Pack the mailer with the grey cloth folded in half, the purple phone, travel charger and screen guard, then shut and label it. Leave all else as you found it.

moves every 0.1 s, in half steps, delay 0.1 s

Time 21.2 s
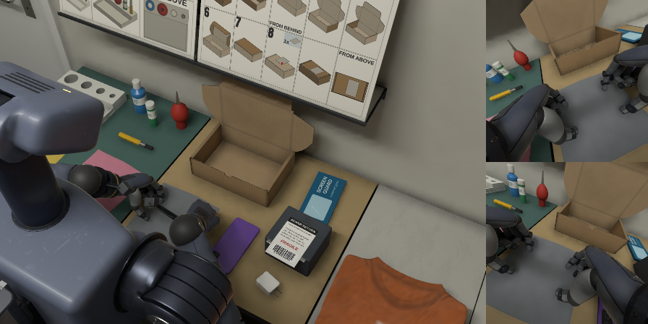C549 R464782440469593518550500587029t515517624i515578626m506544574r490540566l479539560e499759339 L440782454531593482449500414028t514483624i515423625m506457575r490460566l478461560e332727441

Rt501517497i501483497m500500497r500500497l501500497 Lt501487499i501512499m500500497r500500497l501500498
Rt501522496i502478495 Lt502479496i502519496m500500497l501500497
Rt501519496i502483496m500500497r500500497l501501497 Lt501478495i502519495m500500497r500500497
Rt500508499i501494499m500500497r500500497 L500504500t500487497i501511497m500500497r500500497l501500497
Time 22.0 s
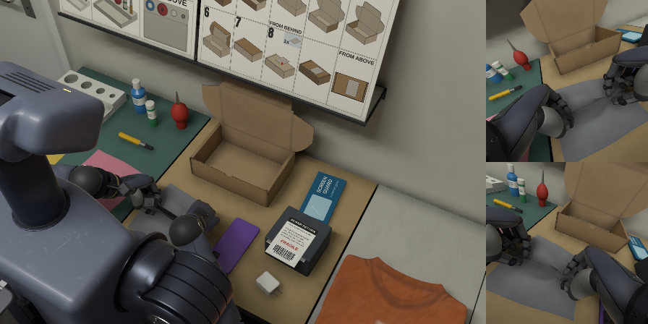C549 R464782440469593518550500586000t516537622i516560623m506544567r491540560l479540554e499759338 L440782454531593482450500414000t516464622i516440624m506457568r490460560l479461554e332728441

Rr499501500l500501500 Lm500499500
Rt499494502i499504501m500500502r499500501l500500502 L500508500t499505502i499497501m500500502r499500501l500500501
R500506500t499490502i499507502m500498504r500500504l501498503 Lt499509502i499494501m500500502r500500502l500500503
Rt499487502i499509502m500498505l500499503 L498506499t499512502i499492501m500502505r500501506l500501503
Rt499488502i499509502r500500502 Lt499513502i499492501
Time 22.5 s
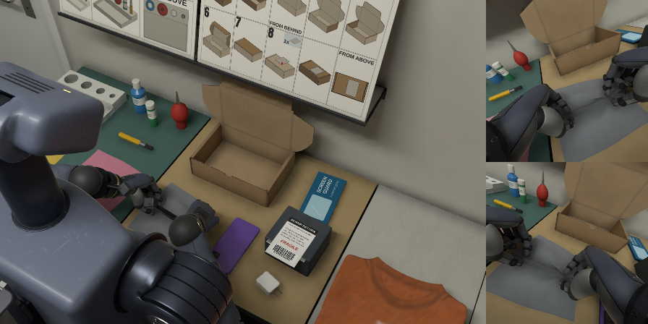C549 R464782440469593518550500587002t516535622i516561624m507543568r490540561l479540555e498759339 L441782455531593482449501414002t515464623i516438624m507456568r490459560l479460555e332728441

Rt499489502i499509501m500500502r500500502l500500502 Lt499513501i500492501m500501503r500500504l500500502
R501508498t498490502i499509501m500501502r500500502 Lt499512501i500493501m500499502l500500502
Rt498490501i499508501r500500502l500500502 Lt498511501
Rt498496501i499503501m500502502r500500502 Lt498503501i499499501m500499502l501501502
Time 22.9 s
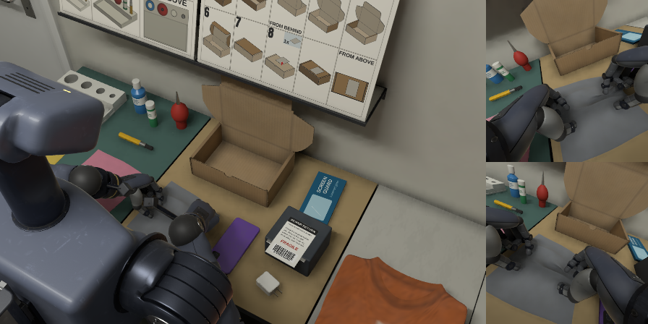C549 R464782441469593519550499586013t516527624i515569625m507542572r490540564l479539558e498759339 L440782454531593482449501414014t516474624i516432625m507458572r490460566l478460558e332728441

R501508498t499506499i500494499m500501500r500500501 Lt499494499i500506499m500499500r500500499l501500500
Rt500515497i502486497m500500498r500500498l501500498 Lt500485497i501514496m500500497r500500497l500500498
R501508498t501522494i503479494m500500497r500500497 L499508502t501478494i503520493l500500497
Rt500519494m500500497r500500497l501501497 L500506504i502514495m500500497r500500497l501500497
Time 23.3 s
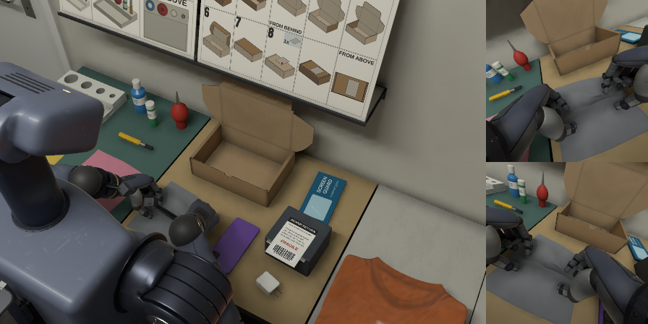C549 R464782440469593518550500587009t517530624i516564624m507543573r490540565l478539559e499759339 L440782454531593482449500414009t516472623i516438624m507457572r490460565l479461558e332728441

Rt500512496i501491497m500500497r500500497 Lt500489497i501508498m500500497r500500497
R500502500t499506499i500496499m500500497r500500497l500500498 L500502500t500493498i501505499m500500497l501499498
R499504502t499505499i500497499m500500497r500500497l500500498 L501504498i501505499m500500497r500500497l500500498
Rt499502500i500498500m500500497r500500497l500500498 Lt499496500i500503500m500500497l500500498
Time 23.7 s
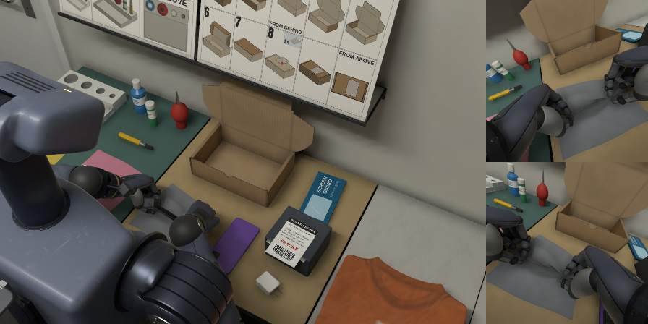C549 R464783440469593518550500587000t517541621i517555622m507543569r490540561l479540556e498759338 L440783454531593482450500414000t517459621i517446622m507457568r491460561l479460555e332728441

Rt500500501i500500501m500500497l500501498 Lt499500501i499500501m500500497r499500497l500500498
Rt499498501i499502501m500500497r500501498l500501498 L502506501t499502501i499499501m500500497l500499498
R500508500t499497501i499503501m500501499 Lt499503501i499498501m500499498r500499498
Rt499497501m500501501r499501500l501500500 Lm500499500r500499500l500499500
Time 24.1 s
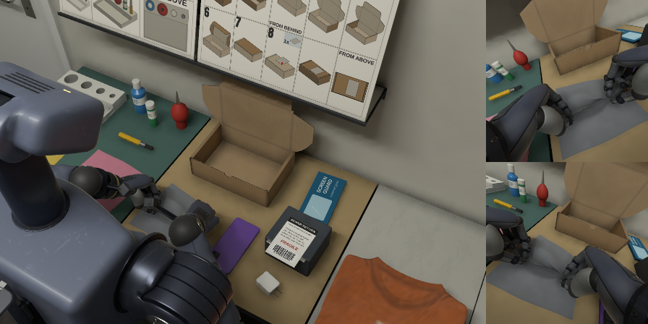C549 R464782440469593518550500587000t516541622i516556623m507544565r490541558l479541553e498759339 L440783454531593482449500414000t516459622i517446623m507456564r490460558l479460552e332728441

R500506500t499495501i499503501m500500502r500500502l500500502 L500506500t499504502i499496501m500500502r500500501l500500501
Rt499493502i499503502m499499509r500499508l500498507 Lt499507503i499493502m499501510r500501508l500502508
Rt499500500i500499500m499499508l500498506 Lt500501501i500500501l500502507
Rt500509497i501492497m500500502r500500502l500499501 Lt500495499i501507498m500500503r500499502l500500502
Rt501515495i502487495m500500497r500500497l501500497 Lt501490497i502512496m500500497r500500497l501499497
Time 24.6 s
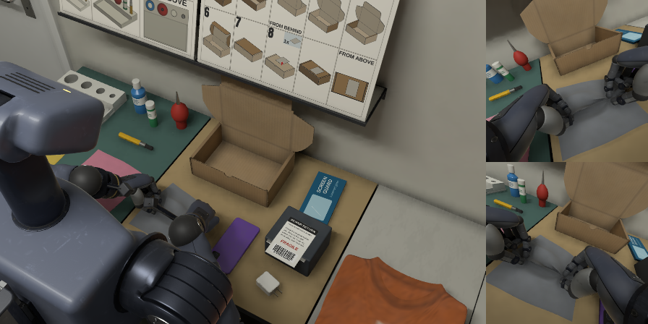C549 R464782440469593518550500586000t516539622i516556624m506543572r490540564l479539558e498759338 L440782454531593482449501414000t516459622i516443624m506457572r490460564l478461558e332728441

Rt501514495i502488495 L498506499t501489496i502512495r500500497
Rt501515495i502487495m500500497r500500497l501501498 Lt501487495i502513495m500500497r500500497l501499498
Rt501515494i502486494m500500497r500500497l500501498 Lt500488495i502512495m500500497r500500497l500499498
Ri503486494m500500497l500500498 L502506501t501487494i503513494m500500497l500500498
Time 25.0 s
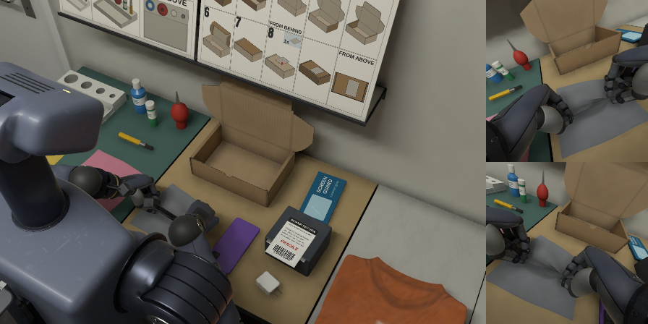C549 R463782440469593518550500587000t516541622i516555624m506543569r490540561l479540555e498759338 L440783454531593482449500414000t517456622i517448623m506457569r490460561l479460555e332728441

Rt501516494i503485494m500500497r500501497l500500498 Lm500500497r500499497l500500498
Rm500500497l500501498 Lt501486494m500500497l500499498
Rm500500497 Li499514493m500499498
Ri502484493m500501498r499501499l500501499 Lm500499498r499499499l500499499
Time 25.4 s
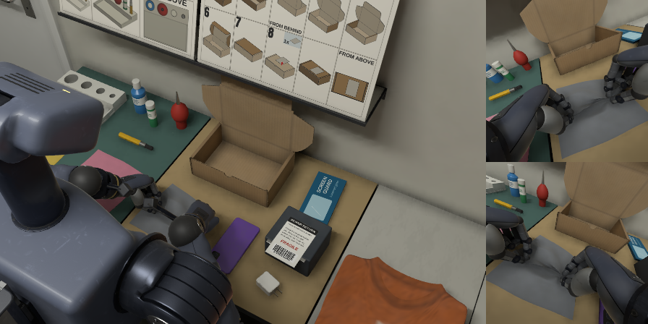C549 R463782440469593518550500586000t517542623i517556624m506543565r491541558l479540552e498759338 L440783454531593482450500414000t517456622i521448624m506457565r490459558l479459552e332728441

Rt501516493r499501499l500501499 Ll500499499
Rm500501499 Lm500499499r500499499
Rr500501499 Lr500499499
L501500503t501487495
Rr500501499 Lt500492497i499510496m500500502r500500501l501501501
L502500501499498502500t499503501i497501500m500501506r500501503l501501503
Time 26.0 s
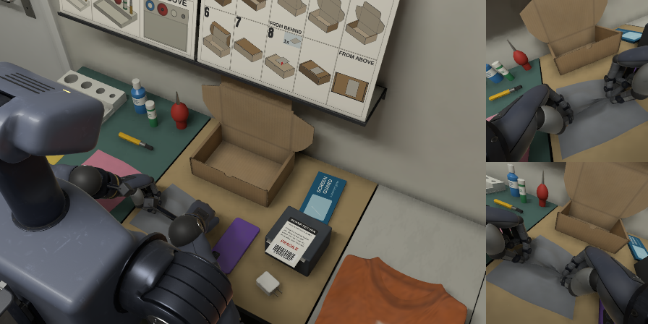C549 R464782440469593518550500586000t517542623i518556624m506545563r490542556l478542551e498759338 L440782454531593482450500414000t516457622i520448624m506455563r490458556l478458551e332728441

L502498501t499510502i497493502m500503509r500502508l501503506
L502498504497500501500t499511502i498491501m500501505r500501505l501502506
L502496504496500502500t499510502i498491501m500500502
L502494504t500507501m500500502r500500502l500500502
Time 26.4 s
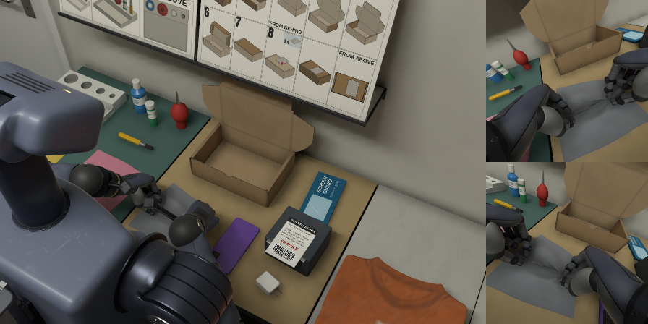C549 R464782440469593518550500586000t517542623i518556624m506545563r490543556l478542551e498759338 L441782455530593481450498413002t515466624i516440625m506457571r490460563l479461557e333728441

L504494505497500501500t500505500i499496500m500500502l500500502
L501496505i500497500m500500502r500500502
L501498505497500501500t500502500i500496500m500499502r500500502
L504498505t500503500i500496500
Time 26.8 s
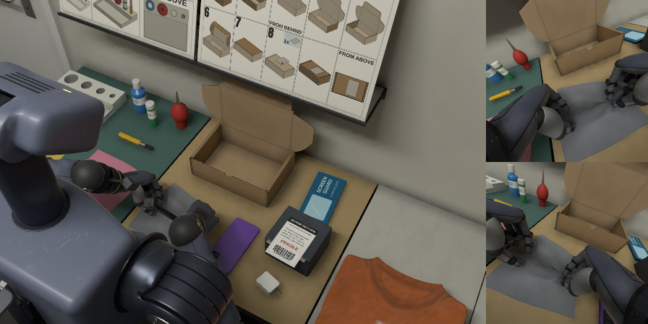C549 R464782440469593518550500587000t517542623i518556624m506545563r490543556l478542551e498759338 L441781455529593479450496413011t515472624i515436625m506457573r490460565l479461560e334728442

L504498505499500502500
L503498506499500502500t500504500i499496500
L503498506i500497500
L504498505497500501500
